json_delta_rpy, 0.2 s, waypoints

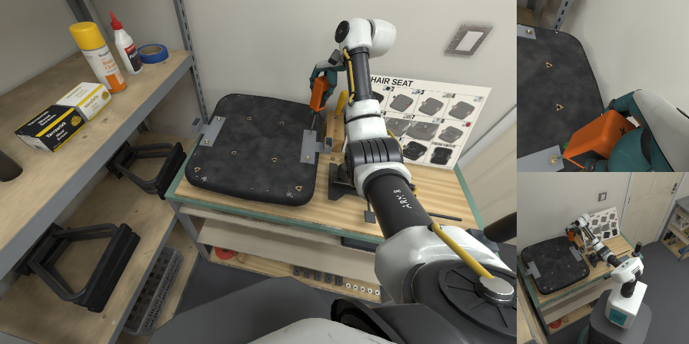R 627 -455 276, 3 0 -100, 98 22 3, 36, tips 15 20 124, 23 71 126, 6 71 125, -10 43 56, -22 42 51. Base. Head -20 50. Camera 74 -32 677, 59 -22 -78, -34 -94 0

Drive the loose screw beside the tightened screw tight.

{"arm": {"position": {"x": -0.5, "y": 0.4, "z": 0.2}, "grip": 0.22, "thumb": {"thumb_x": 3.2, "thumb_y": 34.6, "thumb_z": -11.9}, "index": {"index_x": -1.8, "index_y": -17.9, "index_z": -5.0}, "middle": {"middle_x": -0.4, "middle_y": -16.8, "middle_z": -6.1}, "ring": {"ring_x": -0.3, "ring_y": -0.5, "ring_z": 0.5}, "little": {"little_x": 0.4, "little_y": 0.0, "little_z": 0.0}}, "base": {"forward": -0.2, "left": -0.1, "turn_left": 0.0}}
